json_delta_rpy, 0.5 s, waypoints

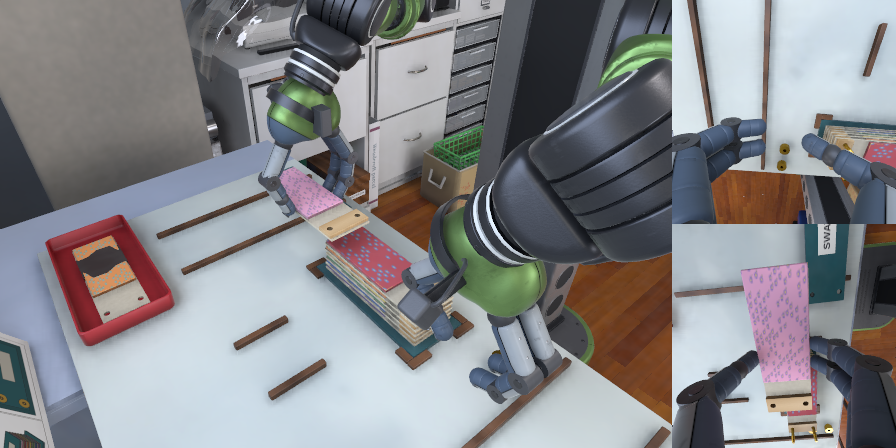R 483 26 112, -1 0 -100, -100 -1 1, 53, tips 0 -35 145, 12 35 146, -12 35 146. L 515 315 104, 0 0 -100, 0 -100 0, 34, tips 0 26 129, 12 -25 131, -12 -25 131. Base. Camera 749 465 446, -46 -66 -60, -81 59 -3

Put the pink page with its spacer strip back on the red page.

{"right": {"position": {"x": -13.0, "y": 82.7, "z": 0.3}, "rotation": {"roll": 0.1, "pitch": 0.0, "yaw": 0.0}, "grip": 0.30, "thumb": {"thumb_x": 0.0, "thumb_y": 6.3, "thumb_z": -0.7}, "index": {"index_x": 0.0, "index_y": -5.5, "index_z": -0.7}, "middle": {"middle_x": 0.0, "middle_y": -5.6, "middle_z": -0.7}}, "left": {"position": {"x": 0.0, "y": 0.1, "z": 0.0}, "thumb": {"thumb_x": 0.0, "thumb_y": 0.8, "thumb_z": 0.3}, "index": {"index_x": 0.0, "index_y": -0.1, "index_z": -0.1}, "middle": {"middle_x": 0.0, "middle_y": -0.1, "middle_z": -0.1}}, "base": {"forward": 0.1, "left": -0.1, "turn_left": 0.0}}
